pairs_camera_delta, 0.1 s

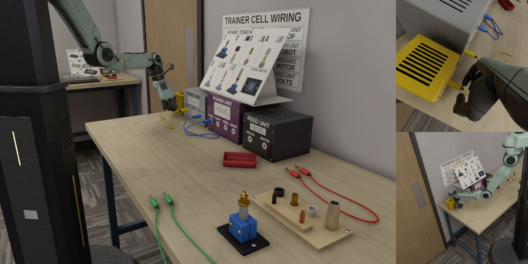R -149 -126 1615, 2 72 69, 46 61 -65, 11, tips 22 35 128, 24 78 130, 8 52 89, -13 48 80. Base. Camera 430, -1 -95 -32

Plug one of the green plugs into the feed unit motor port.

position x=-6 y=-12 z=-15 rotation rx=+0.2 ry=-0.9 rz=-0.3 grip=+10 thumb thumb_x=+0 thumb_y=-8 thumb_z=+0 index index_x=-1 index_y=+8 index_z=+0 middle middle_x=+0 middle_y=+0 middle_z=+0 ring ring_x=+0 ring_y=+0 ring_z=+0
